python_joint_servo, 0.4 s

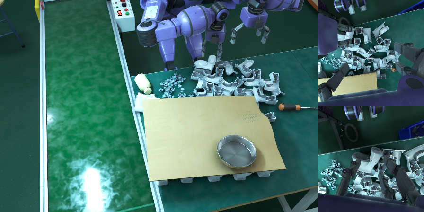R joints 128 55 -65 124 -78 98 -59, 461 5 113, 1 -1 -100, 38 93 -1, 63. L joints 131 69 -53 104 -71 115 -110, 558 125 251, 0 0 -100, 0 100 0, 128. Torso joints 216. Camera 1582 -552 1185, -61 16 -78, 23 97 1
right.servo_j([2.230, 0.968, -1.126, 2.165, -1.358, 1.718, -1.033])
right.gripper.move(0.063)
left.servo_j([2.282, 1.212, -0.918, 1.813, -1.238, 2.013, -1.912])
left.gripper.move(0.128)
torso.move(0.216)

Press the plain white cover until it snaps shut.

right.servo_j([2.239, 0.969, -1.136, 2.188, -1.365, 1.765, -1.441])
right.gripper.move(0.072)
left.servo_j([2.279, 1.213, -0.919, 1.814, -1.239, 2.012, -1.913])
